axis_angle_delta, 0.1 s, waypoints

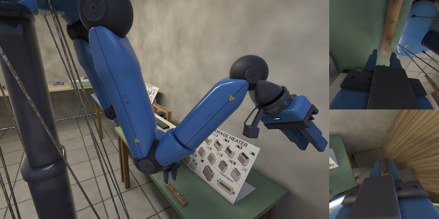R 440 -518 507, 55 -46 -70, -18 -88 44, 27. L 389 -8 50, 0 0 -100, -100 0 0, 39. Base. Camera -31 -646 708, 49 81 -32, 86 -51 0

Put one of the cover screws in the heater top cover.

right position: -0.1 -0.1 -0.1
left position: -0.4 0.3 -1.0; gripper: 2.0
base: 0.0 0.0 0.0
